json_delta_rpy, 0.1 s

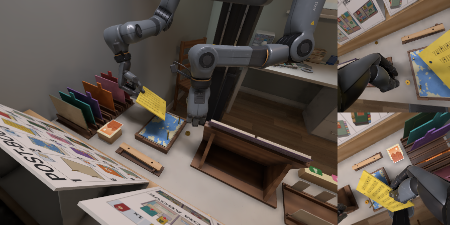R 492 -129 169, -34 74 -57, 51 -37 -78, 0, tips 17 39 123, 24 53 125, 6 53 124, -14 43 57. L 447 96 140, -39 -20 -90, -71 -55 43, 10, tips 17 -33 124, 25 -60 124, 6 -61 125, -14 -61 121. Base. Camera 861 274 513, -64 -43 -64, -61 79 8

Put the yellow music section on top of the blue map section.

{"right": {"position": {"x": -2.3, "y": 3.8, "z": -3.8}, "rotation": {"roll": 2.3, "pitch": 3.3, "yaw": -3.3}}}
